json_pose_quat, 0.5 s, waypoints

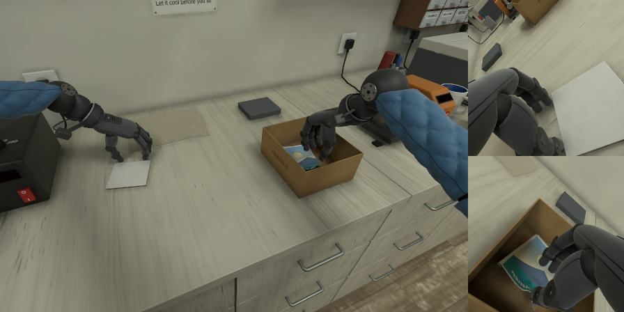R 681 21 79, -2 -3 -100, 70 72 -4, 32, tips 17 23 124, 26 71 125, 6 71 124, -15 71 121. L 545 503 16, 5 2 -100, -63 78 -1, 50, tips 16 -14 123, 27 -80 125, 6 -80 125, -16 -80 121. Camera 159 34 455, 72 29 -64, 37 -93 0
{"right": {"position": [0.681, 0.021, 0.079], "rotation": [0.005, -0.377, -0.926, 0.018], "gripper": 0.032, "thumb": [0.017, 0.023, 0.124], "index": [0.026, 0.071, 0.125], "middle": [0.006, 0.071, 0.124], "ring": [-0.015, 0.071, 0.121]}, "left": {"position": [0.545, 0.503, 0.016], "rotation": [0.025, -0.335, 0.942, 0.003], "gripper": 0.050, "thumb": [0.016, -0.014, 0.123], "index": [0.027, -0.080, 0.125], "middle": [0.006, -0.080, 0.125], "ring": [-0.016, -0.080, 0.121]}}

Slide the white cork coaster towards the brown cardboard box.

{"right": {"position": [0.657, 0.010, 0.159], "rotation": [-0.007, -0.361, -0.932, -0.021], "index": [0.026, 0.072, 0.124]}, "left": {"position": [0.505, 0.497, 0.015], "rotation": [0.025, -0.482, 0.876, 0.005], "thumb": [0.017, -0.013, 0.123], "index": [0.026, -0.080, 0.125], "middle": [0.006, -0.080, 0.124]}}
